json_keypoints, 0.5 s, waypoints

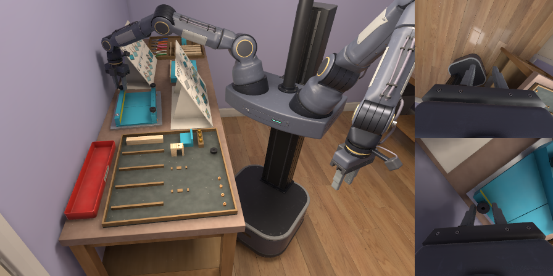R 358 -724 77, 0 0 -100, -32 95 0, 37. L 378 370 141, 0 0 -100, 91 -42 0, 39. Base. Camera 1025 399 713, -61 -50 -62, -64 77 0
{"right": {"points": [357.1, -724.1, 196.7, 366.9, -751.3, 76.8, 348.4, -697.1, 76.6]}, "left": {"points": [377.5, 369.7, 261.2, 404.7, 357.6, 141.2, 350.9, 382.3, 141.1]}, "base": [0.0, 0.0, 0.000]}

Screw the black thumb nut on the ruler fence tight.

{"right": {"points": [355.8, -725.4, 196.6, 365.7, -752.6, 76.7, 347.2, -698.4, 76.5]}, "left": {"points": [377.4, 369.8, 261.2, 404.8, 357.6, 141.3, 350.8, 382.2, 141.1]}, "base": [-0.1, -0.1, 0.000]}
